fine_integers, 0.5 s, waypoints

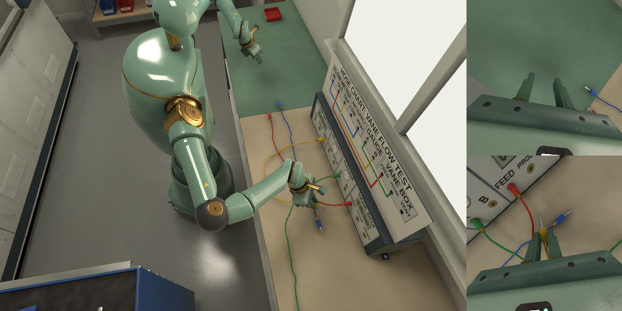R 475 -476 897, 44 -24 -86, -47 -88 0, 14. L 413 282 969, 38 18 -91, 42 -91 0, 38. Base. Camera 200 -803 1813, 1 54 -84, 99 -14 -8
47512,-47577,89673,28280,-7127,7615,1417,41288,28196,96950,-29096,-6424,-6466,3828,0,0,0

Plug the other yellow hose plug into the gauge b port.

54435,-43130,88351,30311,-131,8169,4,41304,28208,96932,-29100,-6427,-6460,3828,1,1,1
